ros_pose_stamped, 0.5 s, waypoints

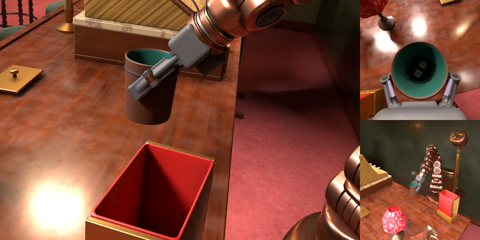R 470 40 184, 63 -12 -77, -24 -97 -4, 82. Camera 355 679 470, 8 -88 -47, -98 -15 11
pose: {position: {x: 0.4703, y: 0.0400, z: 0.1837}, orientation: {x: 0.933, y: -0.118, z: 0.340, w: 0.023}}
gripper: {position: 0.0824}

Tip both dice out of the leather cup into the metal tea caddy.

pose: {position: {x: 0.3860, y: 0.1109, z: 0.2395}, orientation: {x: 0.935, y: -0.128, z: 0.330, w: 0.008}}
gripper: {position: 0.0650}
